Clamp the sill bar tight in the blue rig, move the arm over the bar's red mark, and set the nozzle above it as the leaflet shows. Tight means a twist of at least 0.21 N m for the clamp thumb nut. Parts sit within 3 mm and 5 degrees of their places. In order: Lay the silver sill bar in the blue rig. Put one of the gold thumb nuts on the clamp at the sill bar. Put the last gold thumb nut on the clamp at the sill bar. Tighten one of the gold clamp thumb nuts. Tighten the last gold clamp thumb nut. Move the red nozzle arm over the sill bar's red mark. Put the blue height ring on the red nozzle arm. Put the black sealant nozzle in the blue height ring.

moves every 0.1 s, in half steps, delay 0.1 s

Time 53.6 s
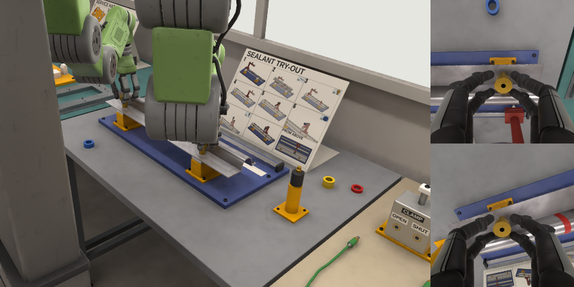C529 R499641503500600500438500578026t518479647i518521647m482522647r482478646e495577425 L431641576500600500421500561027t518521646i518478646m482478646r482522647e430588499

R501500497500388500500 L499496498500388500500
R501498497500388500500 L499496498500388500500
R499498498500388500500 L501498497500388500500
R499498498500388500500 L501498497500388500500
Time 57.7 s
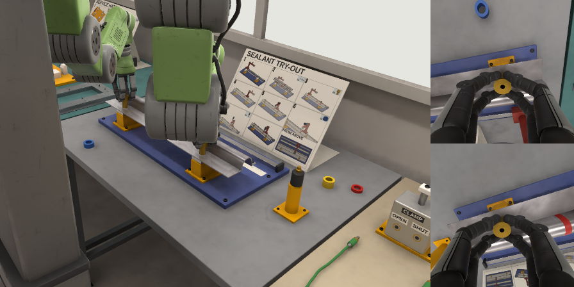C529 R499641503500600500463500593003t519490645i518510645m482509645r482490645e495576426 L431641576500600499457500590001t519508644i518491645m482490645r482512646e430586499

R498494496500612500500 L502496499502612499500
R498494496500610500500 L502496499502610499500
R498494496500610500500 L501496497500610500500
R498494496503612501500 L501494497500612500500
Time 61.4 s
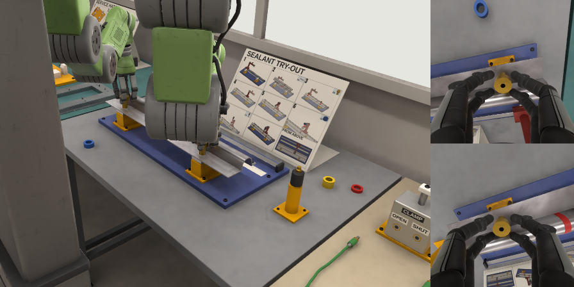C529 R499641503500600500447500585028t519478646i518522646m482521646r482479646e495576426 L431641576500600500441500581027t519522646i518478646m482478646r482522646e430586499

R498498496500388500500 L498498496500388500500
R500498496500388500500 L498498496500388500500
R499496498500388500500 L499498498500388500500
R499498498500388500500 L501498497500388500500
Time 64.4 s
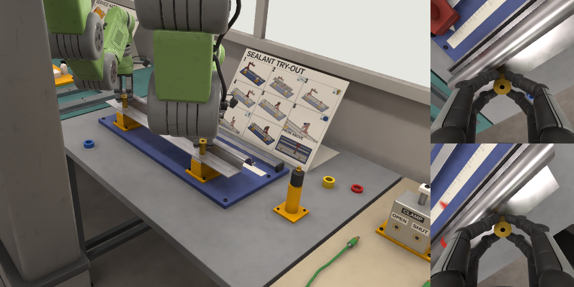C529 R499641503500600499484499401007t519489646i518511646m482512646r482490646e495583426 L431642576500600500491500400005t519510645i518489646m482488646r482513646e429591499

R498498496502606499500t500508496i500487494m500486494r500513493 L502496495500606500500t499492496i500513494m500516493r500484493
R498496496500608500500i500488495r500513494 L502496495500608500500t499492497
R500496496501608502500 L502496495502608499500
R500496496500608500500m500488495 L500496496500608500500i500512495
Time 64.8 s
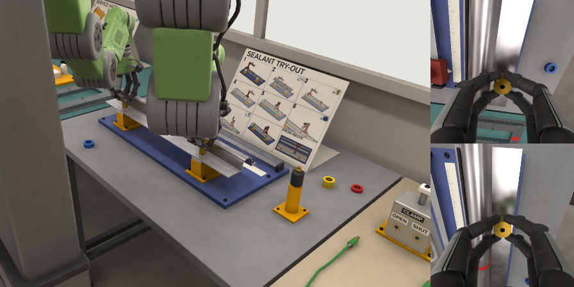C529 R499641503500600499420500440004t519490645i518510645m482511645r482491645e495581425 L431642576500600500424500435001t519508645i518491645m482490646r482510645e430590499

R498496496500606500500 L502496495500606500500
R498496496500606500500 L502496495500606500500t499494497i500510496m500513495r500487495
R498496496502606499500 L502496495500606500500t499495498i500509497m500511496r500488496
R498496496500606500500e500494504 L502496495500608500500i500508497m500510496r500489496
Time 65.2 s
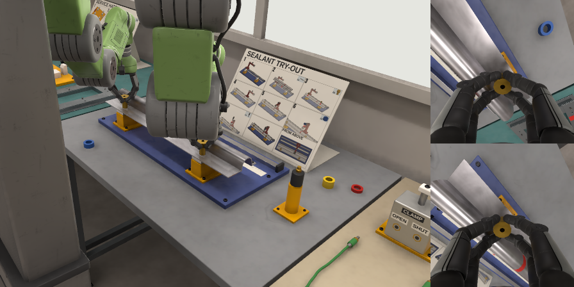C529 R499641503500600500401500513004t519490645i518510645m482511645r482491645e495579425 L431642576500600500400500506001t519508645i518491645m482490646r482511646e430588499

R499496498500608500500 L500498496500608500500t499496498i500507497m500509496r500490496e500496504
R499496498500608500500 L500498496500606500500t499496499i500505498m500508497r500491497
R498496496500608500500 L501498497500606500500t499497499i500504499m500506498r500493498
R498496496500606500500 L501498497500608500500t499498499i500503499m500505498
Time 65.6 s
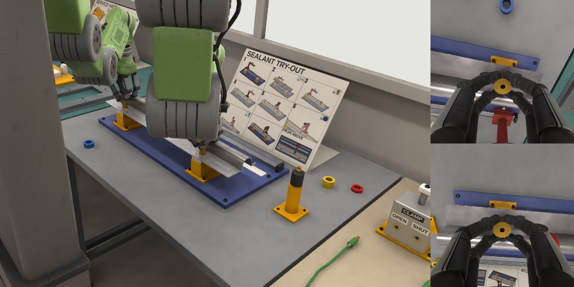C529 R499641503500600500438500578004t519490645i518509645m482511645r482491645e495577426 L431642576499600500432500573002t519509646i518491645m482490646r482511646e430587499

R498496496502606499500 L501498497500608500500t499499499i500502499m500504498r500494498
R498496496502606499500 L501498497500608500500t499499500m500503499r500496499
R498496496501608502500 L501498497499608498500t499500500i500501500m500503499
R498496496501608502500 L502498499499606498500t499499500i500502500m500504499
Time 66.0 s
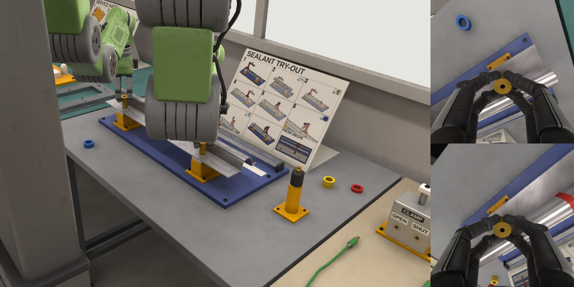C529 R499641503501600500499500600003t519490645i518510645m482511645r482491645e495575426 L431642576499600500493500600003t519509646i518489646m482489646r482511647e430586499

R498496496500606500500 L502498499500606500500m500504499
R498496496500606500500 L503498496502608499500t499500500i500502499m500503499r500497499
R499494498500608500500 L503498496502608499500t499501500r500498499
R499494498500608500500 L502498495500606500500i500502499
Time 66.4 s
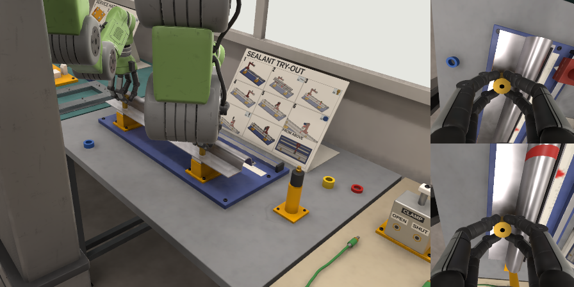C529 R499641503500600500576500565004t519490645i518510645m482511645r482491645e495571426 L431642576500600500571500570004t519508646i518488646m482488647r482511647e430584498

R501494497502606499500e499492503 L502498495500606500500m500503499
R501494497502606499500 L503498496500608500500i500501500r500499500
R501494497502608499500 L503498496500608500500
R501496497500608500500 L503498496499604498500t499500500i500502499m500504498r500497499
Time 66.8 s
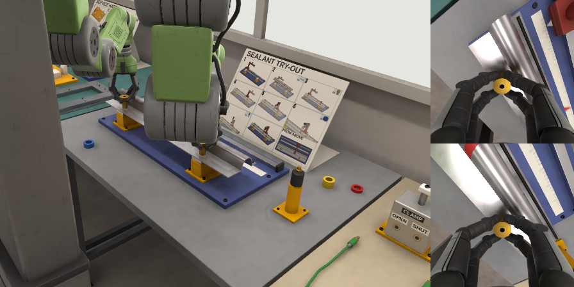C529 R499641503500600500600500494003t519490645i518510645m482511645r482491645e495569426 L431642576499600500600501501004t519509646i518488646m482488647r482511647e430581498

R501496497500606500500 L501498497499588498500
R501496497500600500500 L501498497502566499500m500504499
R501496497500564500500 L501496497502536499500
R501496497500526500500 L501496497500514500500t499499500i500503499m500505498
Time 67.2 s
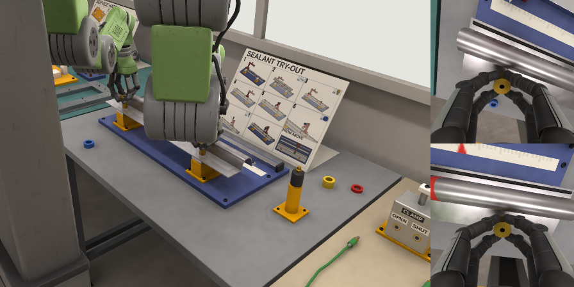C529 R499642503500600500571500429003t519490645i518510645m482511645r482491645e495566427 L431642576500600500585501447004t519509646i518488646m482488647r482511647e430580498

Rt499505498i501491496m501491496r501511495 Lm500505498r500496499
Rt499503499i501494497m501493497r501508496 Lt499500500r500497499
Ri500495498m500494498r500507497 Li500502500m500504499
R501496497502498499500t500501499i500498499m500498499r500503499 L503498496502498499500t499503500i500499500m500501499r500500499
R501496497502496499500t500500499i500500499m500500499r500500499 L501498497502496499500t499509501i500494501m500495500r500506500
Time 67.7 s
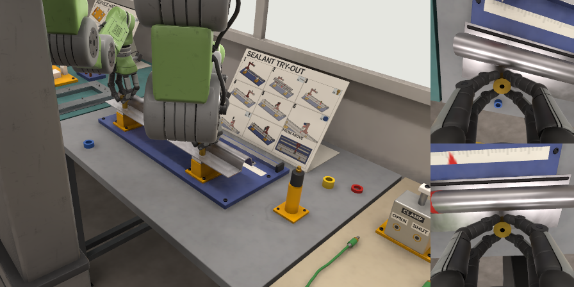C529 R499641503500600499567500426004t519489645i518510645m482511646r482490645e495566427 L431642576500600500583500444004t519509646i518488646m482488647r482511647e430580498

R500496496500492500500t500499500i500501500m500501500r500499500 L501496497500492500500t499512501i500491500m500491499r500510500
R500496496500486500500t500498500i500501500m500502500r500499500 L501496497500486500500t499511501i500491501m500491500r500511501
R500496496500472500500t500498500i500502500m500502500r500498500 L501498497500470500500i500494500r500507500
R500498496500454500500t500494500i500506500m500506500r500493500 L499500498500452500500t500502500r500503500
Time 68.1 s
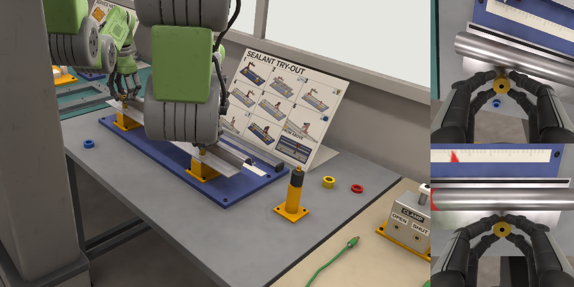C529 R499641503500600500572500430008t519488645i518512645m482513646r482488646e495566426 L431641576500600500586500449023t518520647i518481647m482481646r482519647e430580498

R500500496500426500500t500492501i500509501m500508501r500491500e500516500 L499498498500424500500i500499500m500499500e500500504
R501500497500402500500i500507501r500492500 L499498498500402500500
R501500497500390500500r500496500 L499498498500392500500
R500500500500388500500 L499498498500388500500
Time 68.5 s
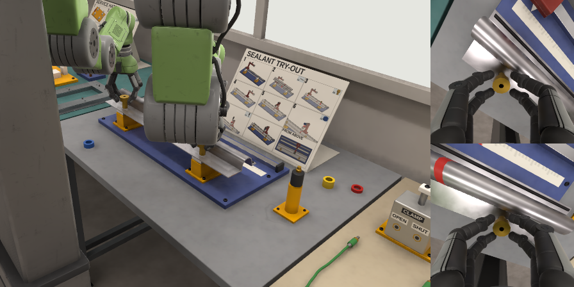C529 R500641503500600500596500473023t519480646i518519646m482520646r482480646e495569426 L431641576500600500600500497027t518521646i518478647m482478647r482522647e430581498

R501500497500388500500i500501500 L499498498500386500500
R501498497500388500500 L500498496501388502500
R500498496500386500500 L500498496501388502500
R498498496500388500500 L500498496500388500500
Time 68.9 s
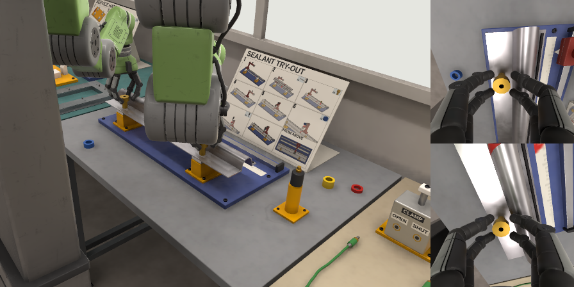C529 R500641503500600500581500559026t519479646i518521646m482521647r482478646e495572426 L431642576499600500564500577027t518522647i518478647m482478647r482522647e430584498

R498498496500388500500 L501498497500388500500
R498498496500388500500e499518503 L501498497500388500500e500502504
R498500496500388500500 L499498498500388500500
R499500498500388500500 L498498496500388500500
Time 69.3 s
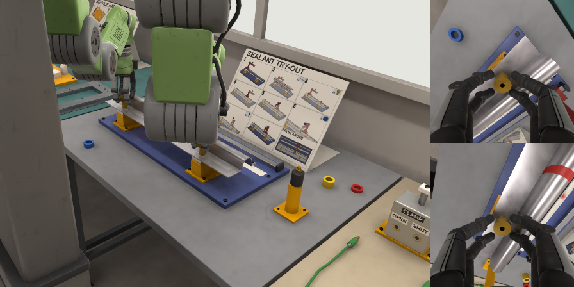C529 R499641503500600500513500599026t519479646i518521646m482521647r482478646e495575425 L431641576500600500488500599027t518522647i518478647m482478647r482521646e430585499

R499498498500388500500 L500498496500388500500
R498498496500388500500 L500498496500388500500
R500498496500388500500 L501498497500388500500
R498500496500388500500 L499498498500386500500
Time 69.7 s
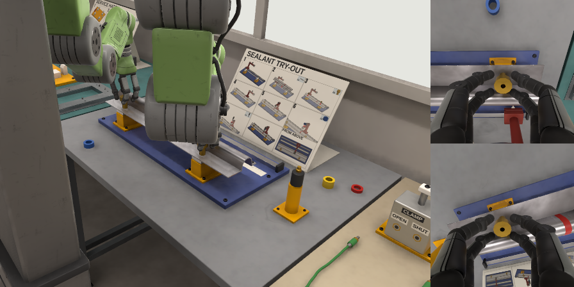C529 R499641503500600500437500578026t519479646i518521646m482521647r482478646e495577425 L431642575500600499420500560027t518522647i518478647m482478647r482522647e430587499

R499500498500388500500 L499498498500388500500
R499498498500388500500 L500498496500388500500
R501496497500388500500 L501498497500388500500
R499498498500388500500 L501498497500388500500
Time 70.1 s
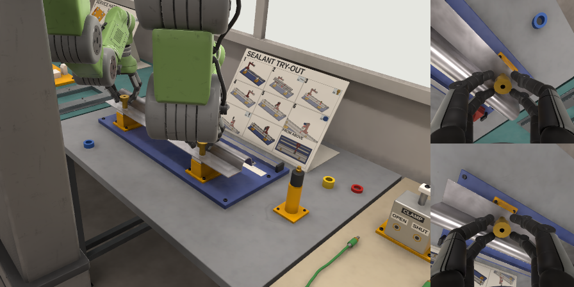C529 R499641503500600500400500508026t519479646i518521646m482521647r482478646e495579425 L431642576500600500401500484027t518522647i518478647m482478646r482522647e430589499

R499498498500388500500 L501498497500388500500
R498498496500388500500 L501498497500388500500
R500498496502386499500 L501498497500388500500
R499500498502388499500 L500498496500388500500
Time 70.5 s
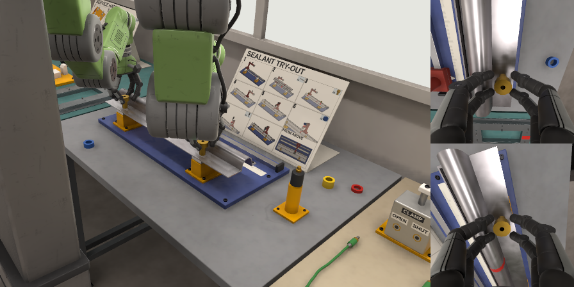C529 R499641503500600499425499433026t519479646i518521646m482521647r482478646e495582426 L431642576500600500444500417027t518522647i518478647m482478647r482522647e430590499

R501500497500388500500 L500496496500388500500
R501498497500388500500 L498496496500392500500
R501498497500388500500 L498498496500406500500
R501500497500396500500 L499498498501430502500
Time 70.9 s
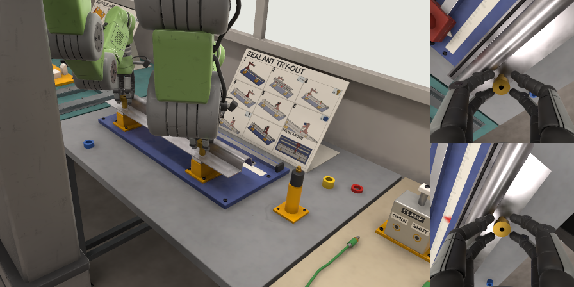C529 R499641503500600500497500400026t519479646i518521646m482521647r482478646e495583426 L431641576501600500519500402027t518522647i518479647m482478647r482522647e430592499

R500500496500432500500 L501498497503460501500
hold
L500498496500498500500
hold
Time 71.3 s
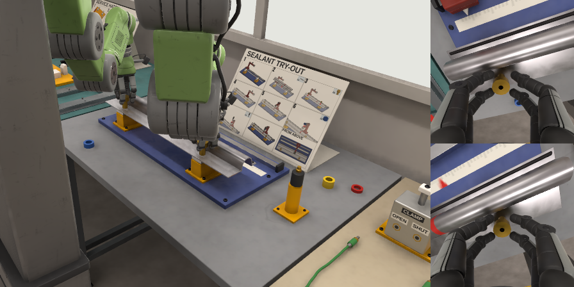C529 R499641503500600499536499407026t519479646i518521646m482521647r482478646e495584426 L431642576500600501543500409027t518522647i518479647m482478647r482522647e430592499

hold
Rt500502500i500498500m500497500r500502500 L498498496500502500500t500497500i500503500m500503500r500497500
R501498497500502500500t500504500i500496500m500495500r500504500 L496498497t500495500i500505500m500505500r500495500
R501498497500504500500i500496500m500495500 L496498497500504500500t500495500i500505500r500495500
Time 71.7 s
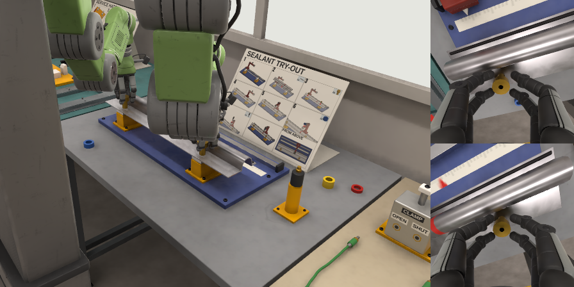C529 R499641503500600499536500407024t519480646i518520646m482520647r482479646e495584426 L431641576500600500542500409024t518520647i518480647m482480647r482521647e430592499

R499498498502506499500t500504500i500496500m500495500r500504500 L499498498500506500500t500495500i500505500m500505500r500495500
R498498496502510499500t500504500i500496500m500495500r500504500 L501498497500510500500t500495500i500505500m500505500r500495500
R498498496500514500500t500504500i500496500m500495500r500504500 L501498497500514500500t500495500i500506500m500505500r500495500
R500498496500524500500t500504500i500496500m500495500r500504500 L501498497500522500500t500496500i500505500m500500499r500495500
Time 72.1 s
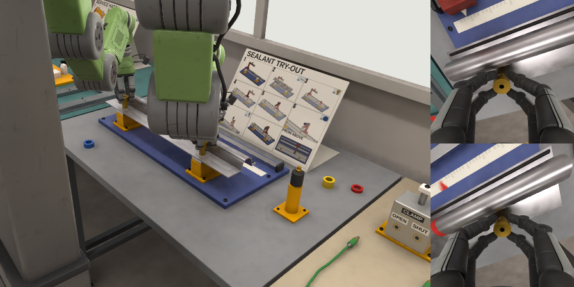C529 R499641503500600500530500405014t519486646i518515646m482514647r482484646e495584426 L431641576500600500537500407011t518513647i518486647m482485647r482515647e430592499

R499498498500538500500t500499500i500496500r500504500 L501498497500536500500t500497499i500505498m500505498r500495498
R499498498500566500500i500496500r500504500e500498504 L499498498502566499500t500493496i500511494m500512495r500488494
R501498497500592500500t500504499i500496499m500494498r500504499 L499498498502594499500t500490494i500516491m500519492r500482491
R501498497500606500500t500510497i500489495m500486494r500511495 L499496498500608500500t500490495i500516492r500483492
